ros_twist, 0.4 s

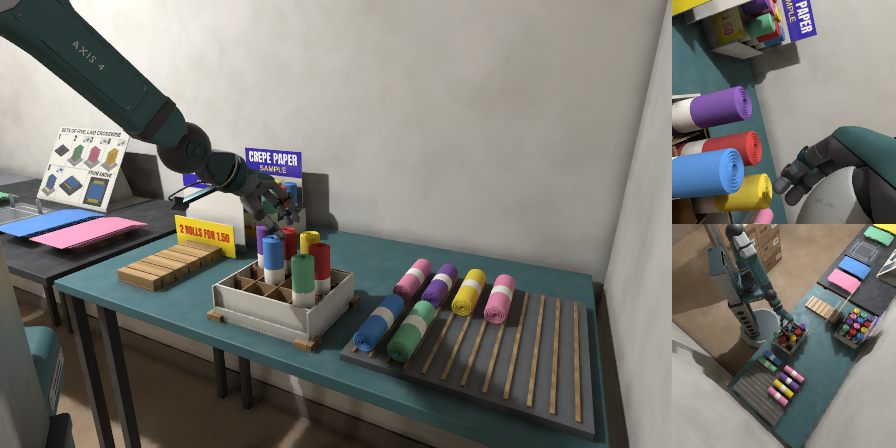R 224 -468 176, -22 -51 -83, 77 -61 17, 44, tips 15 17 124, 21 76 126, 4 76 126. Base. Camera -492 -233 432, 86 -41 -32, -43 -90 0

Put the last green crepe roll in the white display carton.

twist: {linear: {x: -0.063, y: -0.033, z: 0.006}, angular: {x: 0.18, y: -0.41, z: -0.49}}
gripper: {position: 0.044}
thumb: {thumb_x: 0.000, thumb_y: 0.000, thumb_z: 0.000}
index: {index_x: 0.000, index_y: 0.000, index_z: 0.000}
middle: {middle_x: 0.000, middle_y: 0.000, middle_z: 0.000}
cmd_vel: {linear: {x: 0.000, y: 0.000}, angular: {z: 0.000}}
